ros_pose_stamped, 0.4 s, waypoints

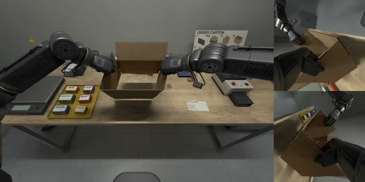R 525 -130 1154, 56 0 -83, 17 98 12, 0, tips 14 32 104, 18 42 105, 5 42 105, -10 42 102, -22 41 92. L 524 131 1154, 56 0 -83, 17 98 12, 0, tips 13 -32 104, 18 -42 106, 3 -43 104, -11 -44 102, -23 -43 92. Base. Head 0 49. Camera 132 0 1475, 66 0 -75, 0 -100 0
right_pose: {position: {x: 0.5250, y: -0.1302, z: 1.1541}, orientation: {x: 0.098, y: 0.951, z: 0.032, w: 0.291}}
right_gripper: {position: 0.0000}
right_thumb: {thumb_x: 0.0135, thumb_y: 0.0321, thumb_z: 0.1044}
right_index: {index_x: 0.0177, index_y: 0.0420, index_z: 0.1055}
right_middle: {middle_x: 0.0049, middle_y: 0.0420, middle_z: 0.1054}
right_ring: {ring_x: -0.0099, ring_y: 0.0420, ring_z: 0.1017}
right_little: {little_x: -0.0224, little_y: 0.0409, little_z: 0.0922}
left_pose: {position: {x: 0.5241, y: 0.1315, z: 1.1544}, orientation: {x: 0.101, y: 0.951, z: 0.032, w: 0.289}}
left_gripper: {position: 0.0000}
left_thumb: {thumb_x: 0.0128, thumb_y: -0.0324, thumb_z: 0.1041}
left_index: {index_x: 0.0183, index_y: -0.0421, index_z: 0.1055}
left_middle: {middle_x: 0.0031, middle_y: -0.0434, middle_z: 0.1039}
left_ring: {ring_x: -0.0108, ring_y: -0.0440, ring_z: 0.1022}
left_little: {little_x: -0.0233, little_y: -0.0432, little_z: 0.0917}
base: {forward: 0.0000, left: 0.0000, turn_left: 0.000}
head: {pan: 0.000, tilt: 0.849}

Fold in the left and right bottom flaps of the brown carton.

right_pose: {position: {x: 0.5360, y: -0.1308, z: 1.1612}, orientation: {x: 0.089, y: 0.981, z: 0.015, w: 0.172}}
right_thumb: {thumb_x: 0.0173, thumb_y: 0.0633, thumb_z: 0.0871}
right_index: {index_x: 0.0151, index_y: 0.0238, index_z: 0.0965}
right_middle: {middle_x: 0.0040, middle_y: 0.0347, middle_z: 0.1008}
right_ring: {ring_x: -0.0095, ring_y: 0.0395, ring_z: 0.1006}
right_little: {little_x: -0.0207, little_y: 0.0386, little_z: 0.0913}
left_pose: {position: {x: 0.5338, y: 0.1315, z: 1.1628}, orientation: {x: 0.086, y: 0.981, z: 0.012, w: 0.173}}
left_thumb: {thumb_x: 0.0168, thumb_y: -0.0628, thumb_z: 0.0870}
left_index: {index_x: 0.0155, index_y: -0.0252, index_z: 0.0970}
left_middle: {middle_x: 0.0036, middle_y: -0.0374, middle_z: 0.1012}
left_ring: {ring_x: -0.0096, ring_y: -0.0407, ring_z: 0.1003}
left_little: {little_x: -0.0229, little_y: -0.0422, little_z: 0.0918}
base: {forward: 0.0002, left: 0.0000, turn_left: 0.000}
head: {pan: -0.017, tilt: 0.849}
